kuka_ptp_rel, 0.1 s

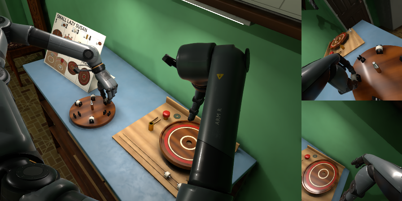R joints 66 80 -30 99 -101 90 -147, 556 -242 337, 0 0 -100, 100 0 0, 96, tips 17 -13 122, 29 106 123, 6 107 125, -18 107 121. L joints 61 92 -73 116 122 -46 -53, 493 260 47, 0 0 -100, -27 96 0, 8, tips 17 -28 123, 25 -60 125, 6 -45 63, -14 -43 56. Torso joints 629. Base. Camera 126 -526 776, 47 59 -65, 80 -60 4

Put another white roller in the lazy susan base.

L: PTP_REL {A1 -0.22, A2 -0.19, A3 -0.09, A4 -0.16, A5 -0.11, A6 0.20, A7 -0.17}
L: GRIP(0.0)
